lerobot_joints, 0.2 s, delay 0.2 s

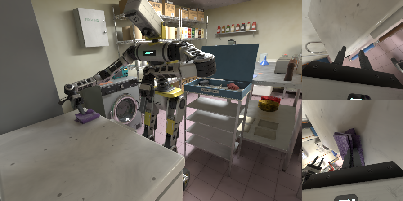R joints 46 35 -37 52 97 -84 -2, 531 -234 878, 2 74 -67, -1 -67 -74, 6. L joints 77 51 -98 135 37 -92 29, 402 198 960, 55 18 -82, -67 -48 -56, 40. Torso joints 467. Base. Camera 880 715 1266, -68 -64 -34, -67 74 -6
{"right_j1.pos": 46.0, "right_j2.pos": 35.1, "right_j3.pos": -37.3, "right_j4.pos": 51.9, "right_j5.pos": 97.3, "right_j6.pos": -84.0, "right_j7.pos": -1.6, "right_grip.pos": 5, "left_j1.pos": 76.6, "left_j2.pos": 51.5, "left_j3.pos": -97.7, "left_j4.pos": 134.9, "left_j5.pos": 37.0, "left_j6.pos": -92.3, "left_j7.pos": 29.2, "left_grip.pos": 36, "t1.pos": 466.5, "forward.pos": 0.0, "left.pos": 0.0, "turn_left.pos": 0.0}

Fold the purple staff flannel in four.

{"right_j1.pos": 45.9, "right_j2.pos": 35.1, "right_j3.pos": -37.3, "right_j4.pos": 52.5, "right_j5.pos": 97.2, "right_j6.pos": -83.8, "right_j7.pos": -1.2, "right_grip.pos": 19, "left_j1.pos": 76.6, "left_j2.pos": 51.5, "left_j3.pos": -97.7, "left_j4.pos": 134.9, "left_j5.pos": 37.0, "left_j6.pos": -92.3, "left_j7.pos": 29.2, "left_grip.pos": 36, "t1.pos": 466.5, "forward.pos": 0.0, "left.pos": 0.0, "turn_left.pos": 0.0}
